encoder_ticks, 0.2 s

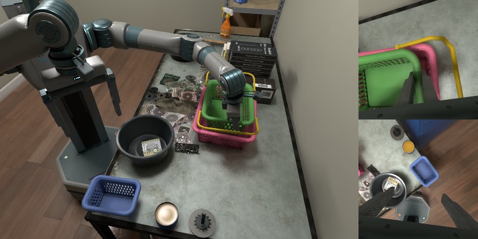R joints 112 6 -79 61 -77 112 -120, 657 3 407, 0 0 -100, 0 -100 0, 128. L joints 86 46 -77 65 67 -100 59, 733 525 145, 4 27 -96, 69 -71 -17, 18. Torso joints 605. Camera 1129 -37 834, -58 39 -71, 56 83 0
3321,2112,1152,2736,1175,3320,678,128,3027,2573,1172,2786,2814,910,2716,18,605

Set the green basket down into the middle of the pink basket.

3321,2112,1152,2736,1175,3320,678,128,3009,2573,1170,2788,2809,922,2720,0,606
